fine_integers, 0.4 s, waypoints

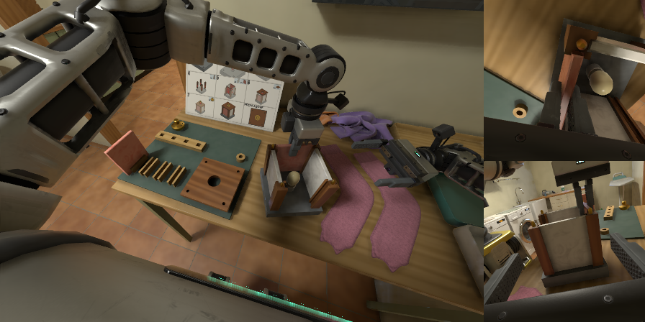R 437 -236 142, -28 96 -1, 96 28 0, 110. L 438 -44 137, -1 -1 -100, -96 -29 1, 10. Base. Head 14 52. Camera 113 18 470, 60 15 -79, 24 -97 0
43737,-23626,14194,-9994,-13377,-9913,11000,43813,-4431,13746,25174,-18661,-29,970,0,0,0,2453,9065

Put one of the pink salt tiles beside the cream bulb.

43720,-23619,14191,-9991,-13379,-9914,11000,43855,-4455,12999,25235,-18720,32,0,-8,4,1,2448,9062
